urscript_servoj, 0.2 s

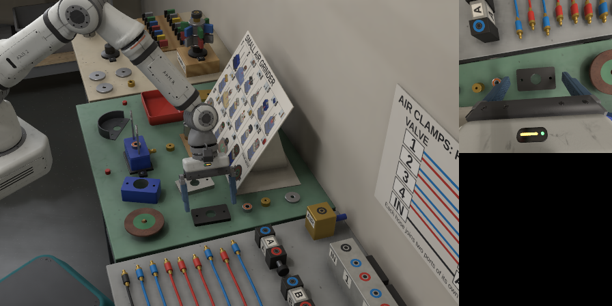R joints 57 46 96 -43 35 -79, 316 -561 47, -23 -36 -90, -83 55 0, 110. Torso joints 544. Base. Camera -528 -1378 1128, 59 52 -62, 67 -74 1
servoj([1.0014, 0.8003, 1.6725, -0.7422, 0.6146, -1.3814])
rq_move(0)
set_torso([0.544])
set_base([0.000, 0.000, 0.0000])

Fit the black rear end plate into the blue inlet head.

servoj([0.9985, 0.8336, 1.6685, -0.7707, 0.5954, -1.3414])
